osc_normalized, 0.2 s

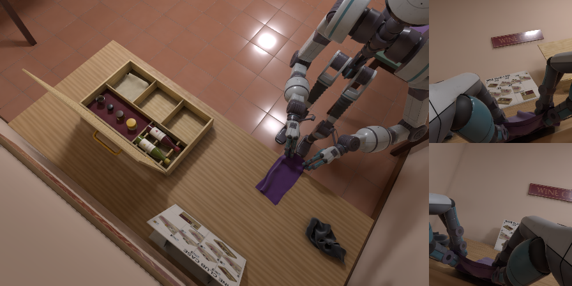R 608 -38 869, 65 41 -64, 70 -2 71, 0, tips 21 46 155, 30 63 155, 5 60 154. L 612 61 871, 64 -44 -63, -70 1 -72, 0, tips 21 -46 154, 29 -64 155, 5 -61 154. Base. Camera 1336 -141 2197, -37 -17 -91, -58 81 8

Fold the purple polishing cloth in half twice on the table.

[0.039, -0.002, 0.054, 0.016, 0.153, -0.001, 1.00, 0.000, 0.000, 0.000, 0.000, 0.000, 0.000, 0.000, 0.000, 0.000, 0.036, -0.005, 0.050, 0.009, 0.150, -0.013, 1.00, 0.000, 0.000, 0.000, 0.000, 0.000, 0.000, 0.000, 0.000, 0.000, 0.000, 0.000, 0.000]
